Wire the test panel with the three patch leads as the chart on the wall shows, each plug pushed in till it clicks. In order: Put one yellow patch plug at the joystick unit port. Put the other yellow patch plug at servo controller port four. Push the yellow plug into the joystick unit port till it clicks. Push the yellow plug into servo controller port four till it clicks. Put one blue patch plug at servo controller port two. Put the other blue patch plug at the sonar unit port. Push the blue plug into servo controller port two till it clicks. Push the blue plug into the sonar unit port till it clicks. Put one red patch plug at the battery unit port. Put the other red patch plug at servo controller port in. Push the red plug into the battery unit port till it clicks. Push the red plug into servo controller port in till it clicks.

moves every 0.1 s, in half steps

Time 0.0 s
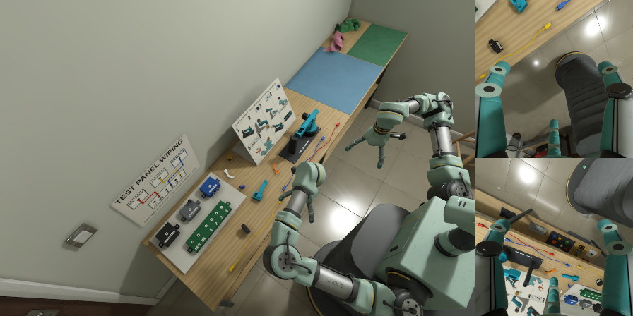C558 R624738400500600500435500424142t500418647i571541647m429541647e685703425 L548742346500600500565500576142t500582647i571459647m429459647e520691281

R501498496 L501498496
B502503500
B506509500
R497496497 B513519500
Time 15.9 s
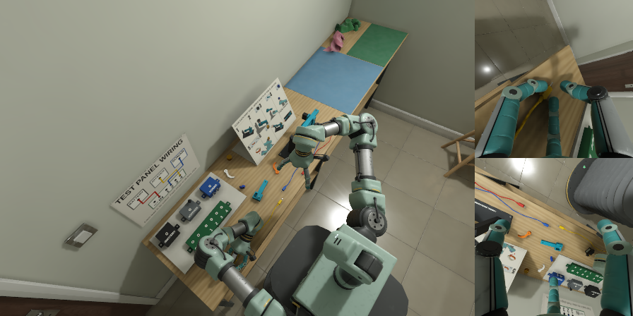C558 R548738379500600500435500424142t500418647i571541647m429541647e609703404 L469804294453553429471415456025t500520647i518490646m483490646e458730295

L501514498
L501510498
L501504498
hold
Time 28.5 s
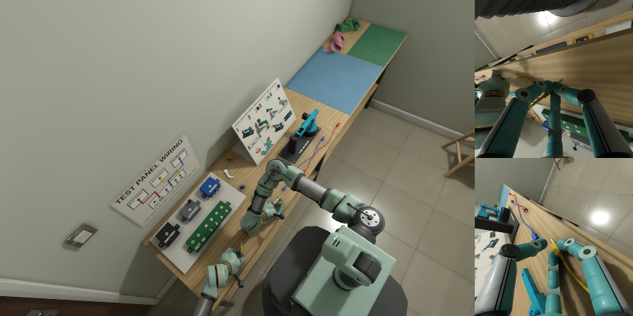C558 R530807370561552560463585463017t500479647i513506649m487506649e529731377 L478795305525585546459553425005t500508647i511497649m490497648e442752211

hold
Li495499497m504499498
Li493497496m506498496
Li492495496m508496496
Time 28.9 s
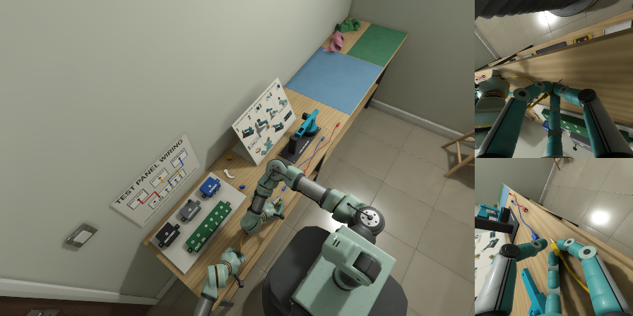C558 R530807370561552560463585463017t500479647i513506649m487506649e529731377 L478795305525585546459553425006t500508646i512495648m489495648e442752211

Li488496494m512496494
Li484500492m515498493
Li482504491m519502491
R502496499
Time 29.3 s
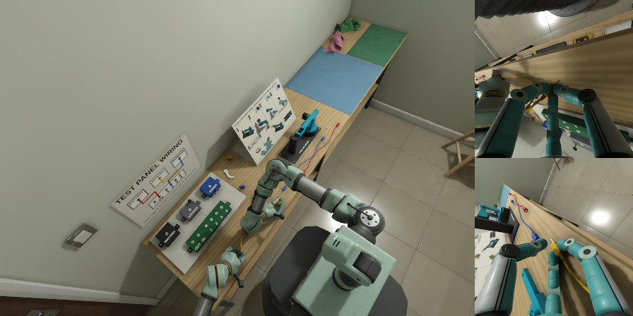C558 R530807370561552560463585463017t500479647i513506649m487506649e529731377 L478795305525585546459553425007t500508646i511492648m490492647e442752211

R499482496 L502494501
R495466491499500502500 L501492502502498499500
R487450485496500507500 L501488502
R482442482491502511500 L501488502504498499500
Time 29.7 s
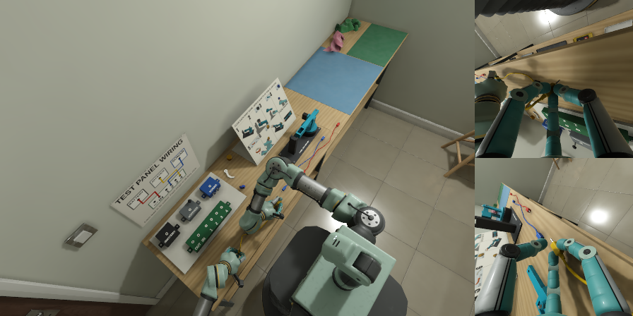C558 R528801369559555559461584462017t500479647i513506649m487506649e529727377 L477794305525585547460553425007t500508646i511492648m490493647e442752211

R481448485486502517500 L501486502504498499500
R484462488482504522500 L499486504
R487476491479504527500 L499484504502496499500
R488480493477504528500 L499484504502496499500
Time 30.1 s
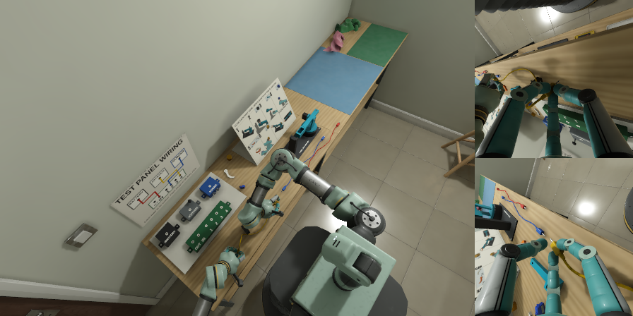C558 R524795366552569551449572454017t500479647i513506649m487506649e534721382 L477792306525583549462555426007t500508646i511492648m490493647e442751211

R489480493477502528500 L499484504502496499500
R489480491477502528500 L499484502502498499500
R489480491477504528500 L497484503504498499500
R487480491477504528500 L497484503504496499500
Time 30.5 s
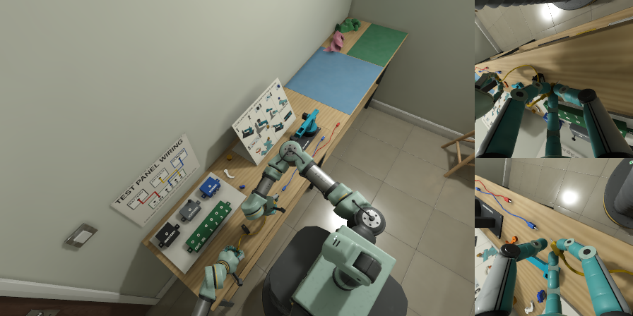C558 R521792364539583539437555446017t500479647i513506649m487506649e542720389 L476789307524582551463557426007t500508646i511492648m490493647e442750210

R487480491477504528500 L499484502
R489480491477502528500 L499484502502496499500
R489480493477504528500 L499484502502498499500
R488480493477504528500 L499484502504498499500
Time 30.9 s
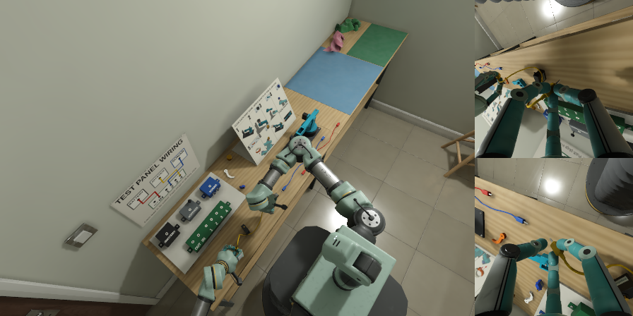C558 R518789362525594525428535441017t500479647i513506649m487506649e552722395 L475787307524582553465558426007t500508646i511492648m490493647e442750210

R488478493477504528500 L501484504504498499500
R489480491477502528500 L501486504504496499500
R489480491477502528500 L501486504
R489480491477502528500 L499484502502496499500
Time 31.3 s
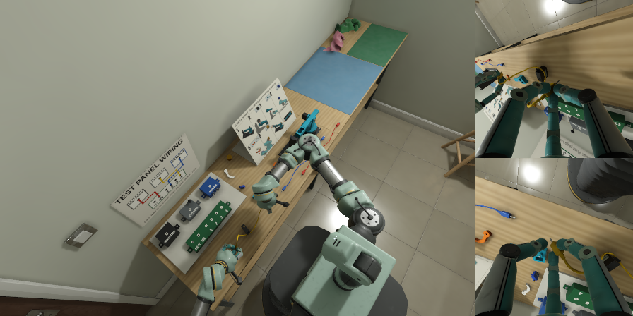C558 R515786361508599511423514438017t500479647i513506649m487506649e562726400 L475785308524580555467560427007t500508646i511492648m490493647e442749209

R487480491477504528500 L499484502502498499500
R487480491477504528500 L499484502504498499500
R488482489477504528500 L499484502504498499500
R489482491478504530500 L499484502504496499500
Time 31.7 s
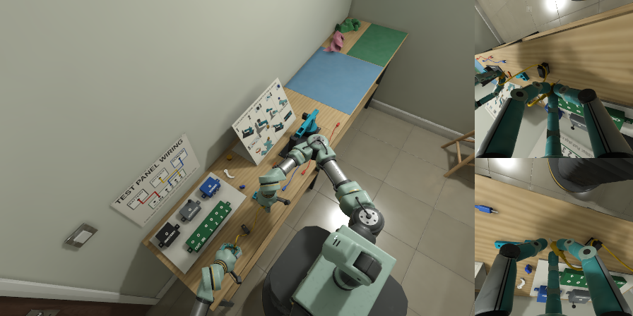C558 R512783359491600497421491440017t500479647i513506649m487506649e571731403 L474782309523579557469561427007t500508646i511492648m490493647e442749209

R489482491477502528500 L499484502
R487482491477502528500 L501482502502496499500
R486482490477502528500 L499484502502498499500
R486482490477504528500 L499484504504498499500
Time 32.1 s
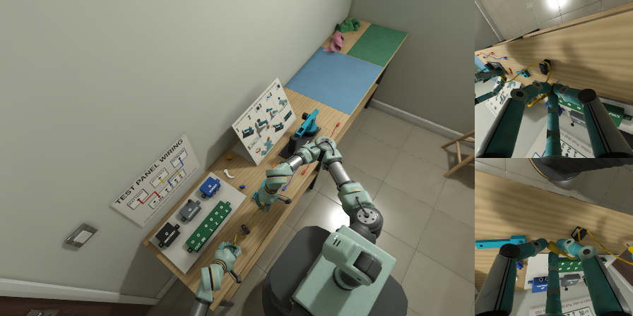C558 R509780356474595483423469444016t500479647i512506649m488506649e580738404 L473780309523578558470562428007t500508646i511492648m490493647e441748209

R487480491477504528500 L497484503504498499500
R487482491477504528500 L499484502503496497500
R491486492482502524500 L499486502
R494490494487502519500 L501490502
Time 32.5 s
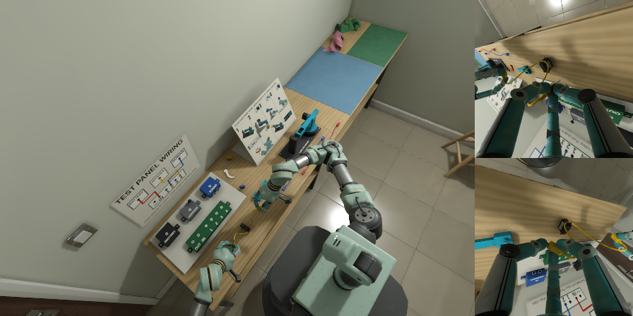C558 R506777355461588473428452450016t500479647i513506649m488506649e588745404 L473778310523577560473564428007t500508646i511492648m490493647e441748209

R496492495491500511500
L502496499
R499498498499500502500
R502498499
